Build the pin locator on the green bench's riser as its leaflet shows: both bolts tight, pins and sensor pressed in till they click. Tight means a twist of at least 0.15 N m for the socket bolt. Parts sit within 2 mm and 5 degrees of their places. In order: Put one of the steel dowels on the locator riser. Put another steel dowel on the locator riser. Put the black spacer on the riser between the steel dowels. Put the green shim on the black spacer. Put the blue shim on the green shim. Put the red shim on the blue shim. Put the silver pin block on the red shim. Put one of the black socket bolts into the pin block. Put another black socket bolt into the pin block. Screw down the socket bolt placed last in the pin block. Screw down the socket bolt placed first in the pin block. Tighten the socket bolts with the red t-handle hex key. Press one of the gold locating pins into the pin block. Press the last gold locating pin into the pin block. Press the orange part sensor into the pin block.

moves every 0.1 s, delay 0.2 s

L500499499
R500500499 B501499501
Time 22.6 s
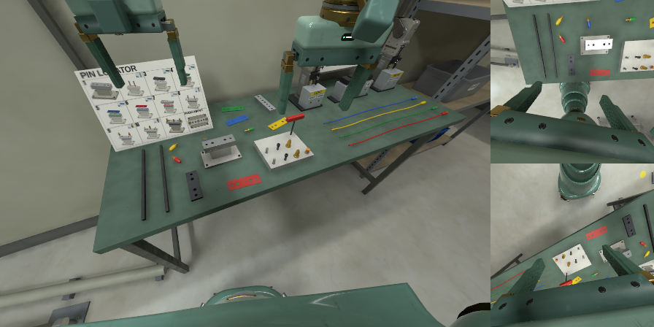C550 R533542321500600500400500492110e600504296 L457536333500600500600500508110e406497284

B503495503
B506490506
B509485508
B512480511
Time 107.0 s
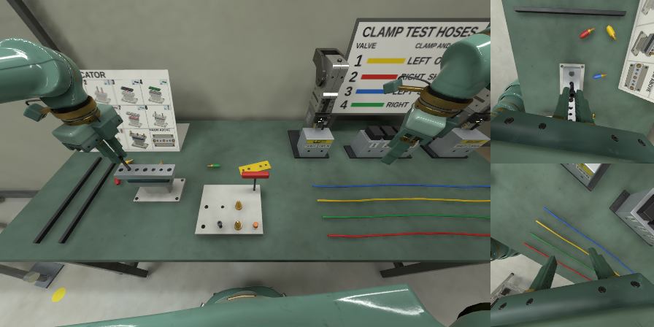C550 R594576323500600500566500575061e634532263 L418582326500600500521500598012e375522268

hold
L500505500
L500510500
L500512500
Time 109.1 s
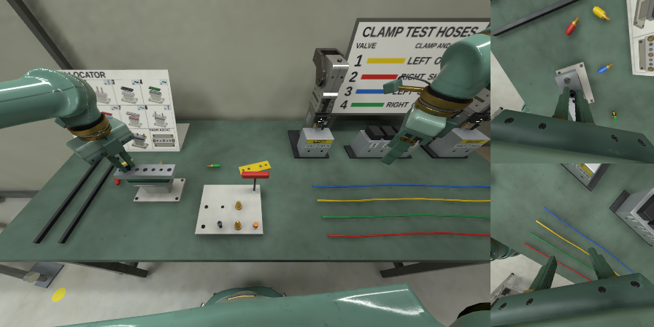C550 R594576323500600500566500575061e634532263 L418591326500600500563500578012e374528268

L499500500499560500500
L499500500499560500500
L499500500500560500500
L499500500500559500500
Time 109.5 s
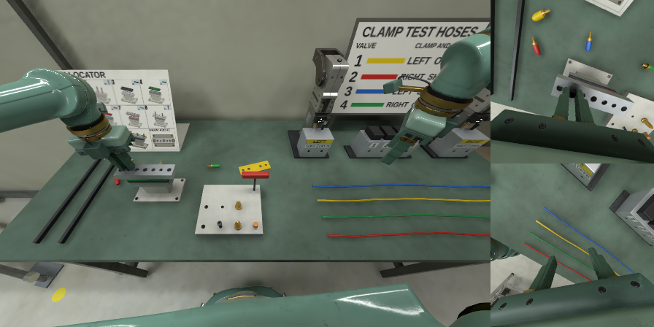C550 R594576323500600500566500575061e634532263 L418592326500600500599500488012e374533268

L498500500500560500500
L498500500500560500500
L498500500500559501500
L498500500501560501500
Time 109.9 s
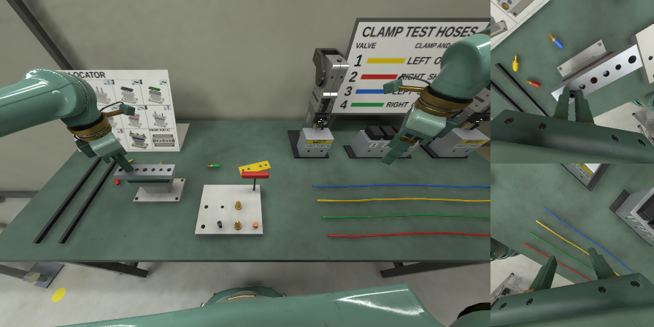C550 R594576323500600500566500575061e634532263 L418592326501600500552500415012e373537268

L498500501500560500500
L498500501500560500500
L498500501501559501500
L498500501501560501500
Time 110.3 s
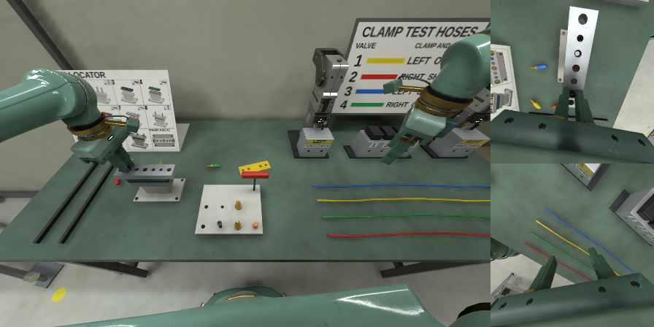C550 R594576323500600500566500575061e634532263 L418592326501600499466500406012e374542269

L498500501500560500500
L499500501500560500500
L499499501501560500500
L499499501501561500500
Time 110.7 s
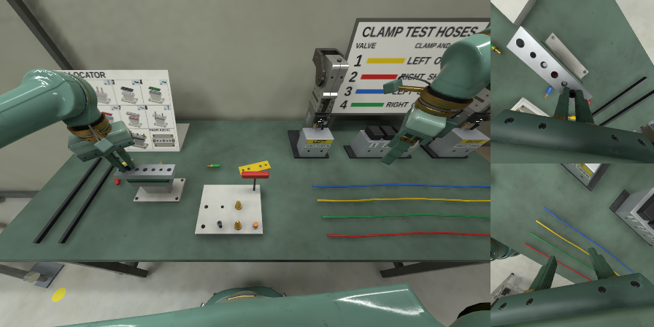C550 R594576323500600500566500575061e634532263 L418592326500600500410500457012e374545269

L499499501500560501500
L499499501500560501500
L499499501500556500500
L499499501501535500500
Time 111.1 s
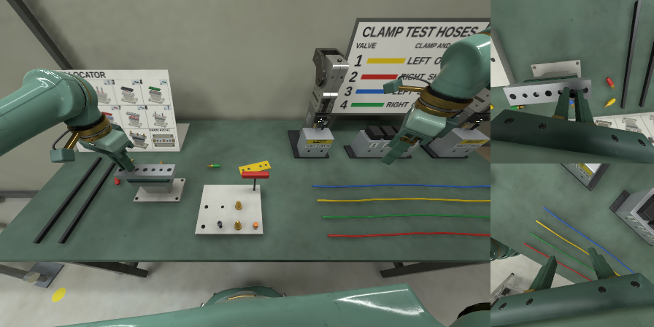C550 R594576323500600500566500575061e634532263 L418592326500600500416500554012e375550269

L499499501501513500500
hold
hold
L499499501500499500515
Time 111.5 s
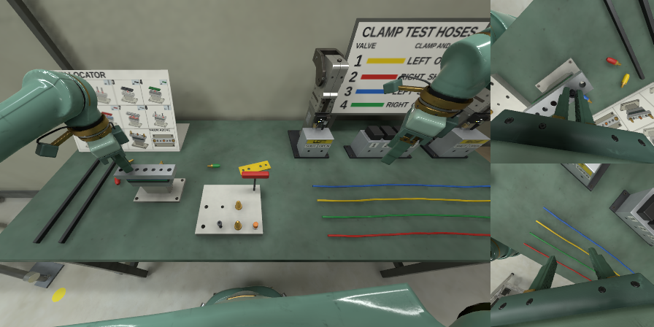C550 R594576323500600500566500575061e634532263 L418592326500600500437500577012e376552269

hold
hold
hold
hold
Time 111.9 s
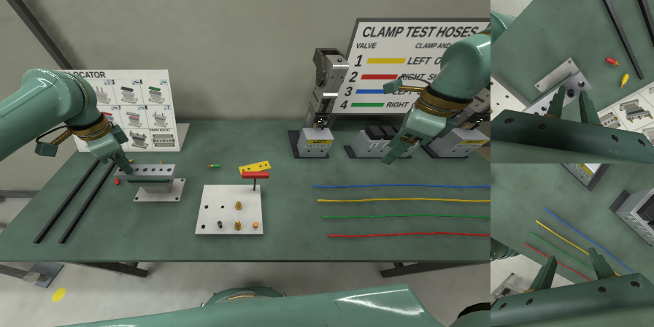C550 R594576323500600500566500575061e634532263 L418592326500600500436500577027e376552269

hold
L501489499
L504479498500497500506
L515483493500485500500
L527494487500472500500
L536504482500462500500
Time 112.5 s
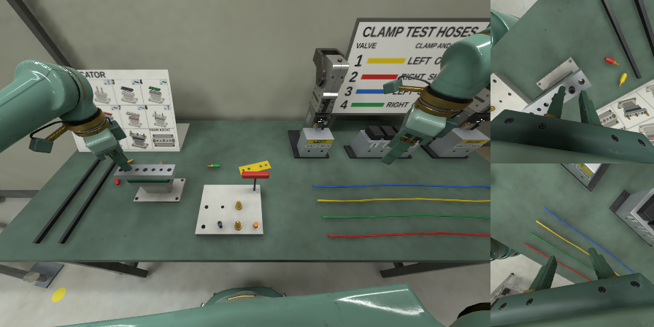C550 R594576323500600500566500575061e634532263 L419587326500600500435500576033e376549270

L541510479500457500500
L544514478500454500500
L544514479500454500500
L544514478500453499500
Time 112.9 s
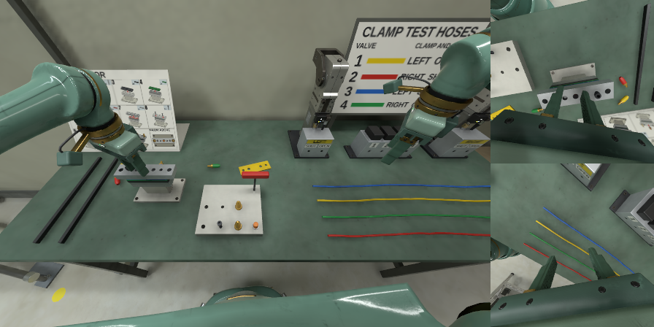C550 R594576323500600500566500575061e634532263 L433588319500600500406500534033e377545273

L544514478500454499500
L544514478500454499500
L544515478500453499500
L544514478500453500500
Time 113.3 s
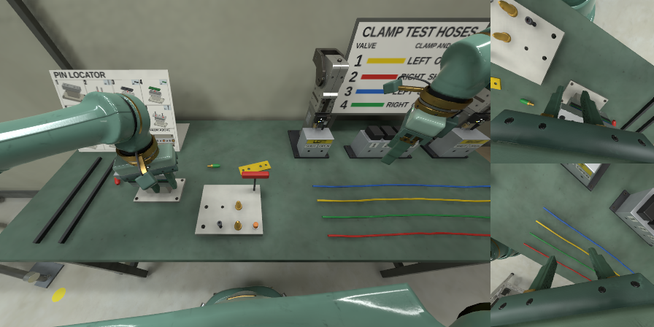C550 R594576323500600500566500575061e634532263 L452595309500600500406500466033e384543282

L544514478500454500500
L542513479500456499500e537499523
L539512481500459499500e536501520
L529509485500468499500
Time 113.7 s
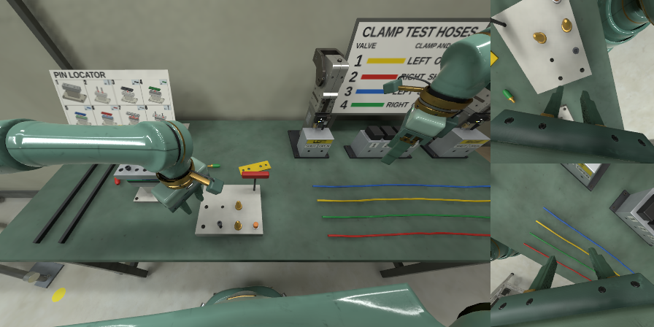C550 R594576323500600500566500575061e634532263 L473602298499600500457500410033e403541295

L520507490500478499500
L510503495500489499500
hold
hold
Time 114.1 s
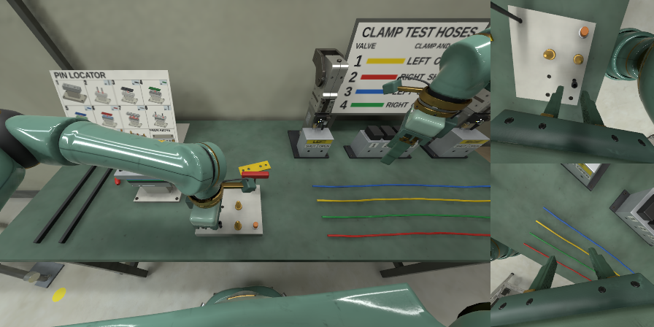C550 R594577323500600500566500575061e634532263 L484606293500600500497500400033e412541300

L500499499500500500500
hold
L501504499
L501510499
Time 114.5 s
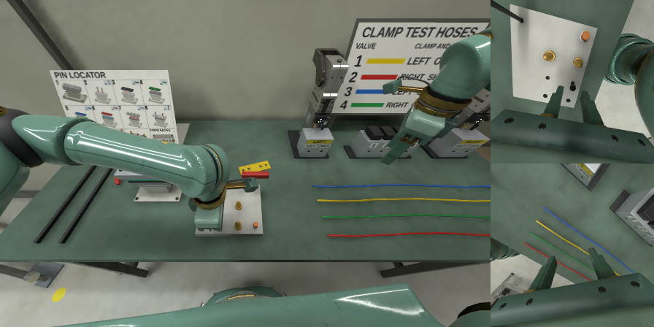C550 R594577323500600500566500575061e634532263 L484606292500600500498500400033e412541300

L500514499
L500514499
L500510499
hold
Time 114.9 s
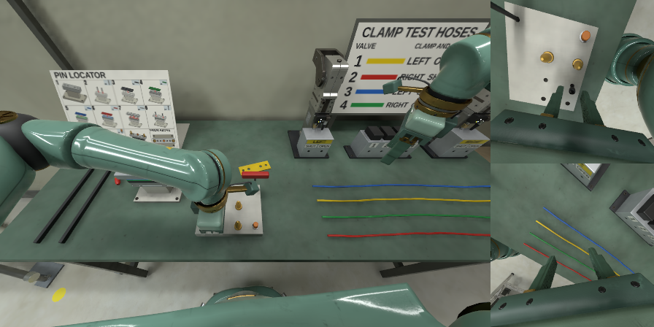C550 R594577323500600500566500575061e634532263 L484610292500600500498500400033e413544300

hold
L499500499500500500467
hold
hold
hold
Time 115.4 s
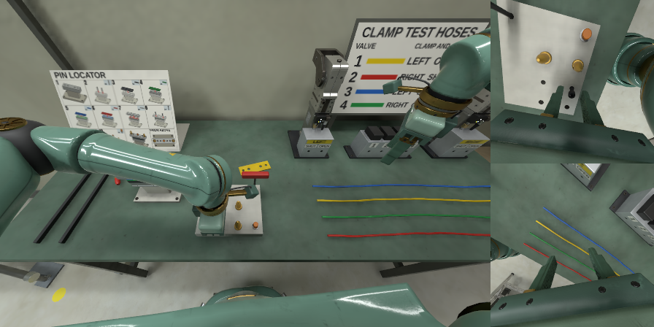C550 R594577323500600500566500575061e634532263 L484613292500600500498500400033e413546300

hold
L500499500
hold
hold
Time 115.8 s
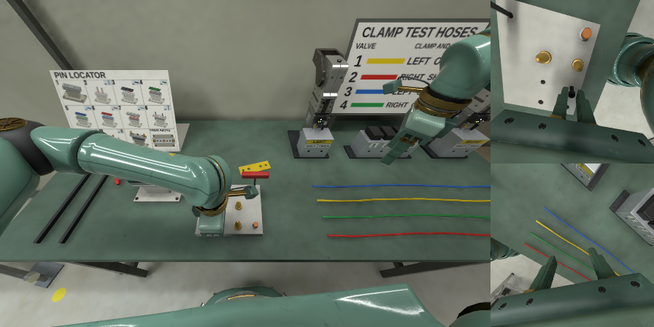C550 R594577323500600500566500575061e634532263 L484613292500600500498500400012e413546300

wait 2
L500486500
L500472500500499500500
L497461501500495500500
L493457504500489500500
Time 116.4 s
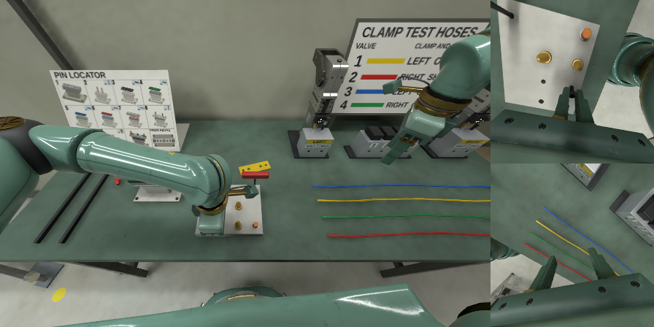C550 R594577323500600500566500575061e634532263 L484610292500600500498500400012e413544300

L486465509500475500500e485469492
L479477513499462500500
L474486516499455500500
L472489518500452501500
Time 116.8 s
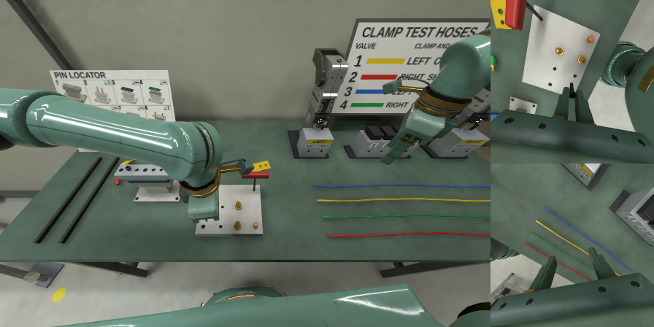C550 R594577323500600500566500575061e634532263 L480593295501600500525500403012e406527297

L471490518500451501500
L471490518500451500500
L471490518500451500500
L472490518500451500500
